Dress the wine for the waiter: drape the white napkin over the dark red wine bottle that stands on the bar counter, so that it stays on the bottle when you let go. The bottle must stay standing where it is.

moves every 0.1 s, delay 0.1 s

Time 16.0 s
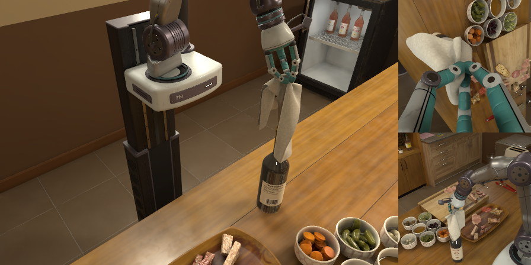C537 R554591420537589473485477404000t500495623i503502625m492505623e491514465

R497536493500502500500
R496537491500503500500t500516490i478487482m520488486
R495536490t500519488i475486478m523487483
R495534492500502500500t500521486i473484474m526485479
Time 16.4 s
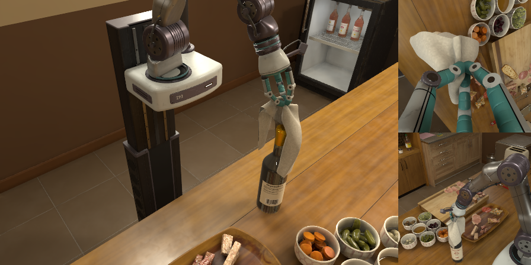C537 R553606417536589472482477404000t500495623i503502625m492505623e498517458

R496528495t500523484i470483470m528484476
R497521497500501500500t500525481i468482466m530483472
R497511498t500524482i470482468m529483474
R497504499t500518488i476486478m523487483
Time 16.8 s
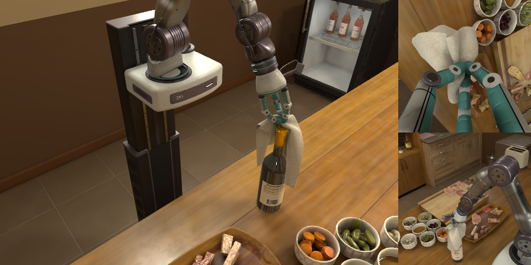C537 R552615416535589472481477405000t500495623i503502625m492505623e503520454

Rt500513492i481489485m517490489
hold
hold
Rm517490489
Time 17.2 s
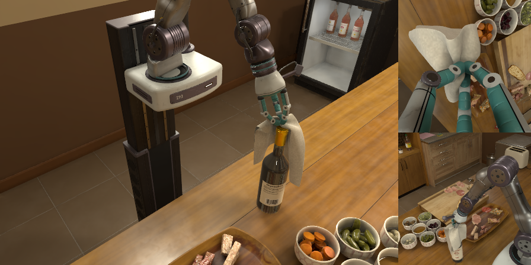C537 R552615416535589472481477405000t500495623i503502625m492505623e503520454

hold
R499500498
hold
hold
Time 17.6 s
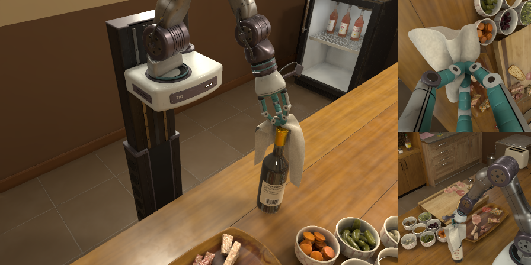C537 R552615416535589472481477405000t500495623i503502625m492505623e503520454

hold
hold
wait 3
R498498499
R499490499
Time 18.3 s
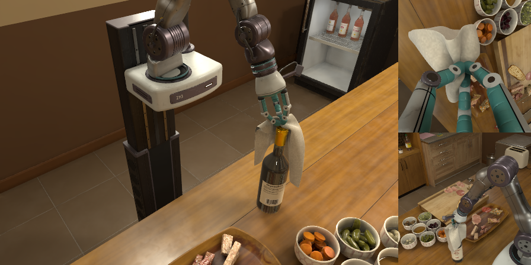C537 R552615416535589472481477405000t500495623i503502625m492505623e503520454

R501480499
R502471500500499500500
R503466500
R504465499
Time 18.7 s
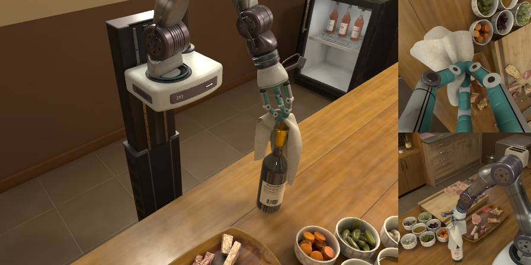C537 R553607416535589472481477404000t500495623i503502625m492505623e498517458

R505466497
R507471489
R508478482500502500500
R506489478500503499500
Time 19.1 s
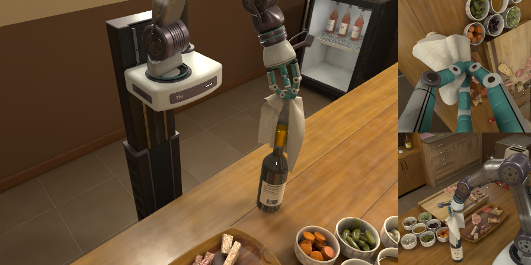C537 R556594413535589472481477404000t500495623i503502625m492505623e496516460

R503498480500503499500
R500502487500502500500
hold
hold
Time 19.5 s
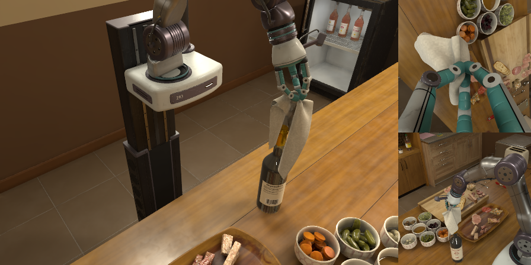C537 R558593407534589471478478405000t500495623i503502625m492505623e498517457

hold
hold
hold
hold
